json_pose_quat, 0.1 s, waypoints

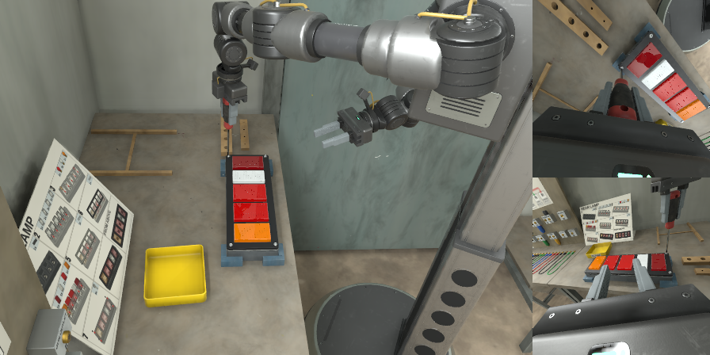R 332 -16 201, 69 69 -20, 71 -71 0, 41. L 600 10 198, 1 0 -100, -84 55 -1, 32. Base. Camera 94 1015 967, 27 -70 -66, -91 -40 6
{"right": {"position": [0.332, -0.016, 0.201], "rotation": [0.242, -0.717, -0.296, -0.583], "gripper": 0.041}, "left": {"position": [0.600, 0.010, 0.198], "rotation": [0.005, -0.475, 0.880, -0.001], "gripper": 0.032}, "base": [0.000, 0.000, 0.000]}

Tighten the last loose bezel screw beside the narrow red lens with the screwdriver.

{"right": {"position": [0.334, -0.015, 0.200], "rotation": [0.243, -0.719, -0.297, -0.580]}, "left": {"position": [0.600, 0.010, 0.191], "rotation": [0.001, -0.469, 0.883, 0.000], "gripper": 0.000}}
